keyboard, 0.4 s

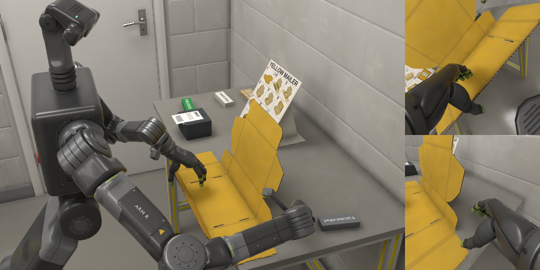R 207 916 1037, -31 85 43, 66 -13 74, 80, tips 15 -1 124, 21 94 126, 4 94 125, -12 95 122, -28 96 107. L -82 956 1286, 0 100 0, -100 0 1, 86, tips 15 3 124, 21 -98 125, 4 -97 125, -12 -98 121, -28 -98 106. Base. Camera 1802, -1 51 86, 100 3 0

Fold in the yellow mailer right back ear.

R> a7 f3 w4 k15 e2 l3 x1 L> d11 f14 w2 x1
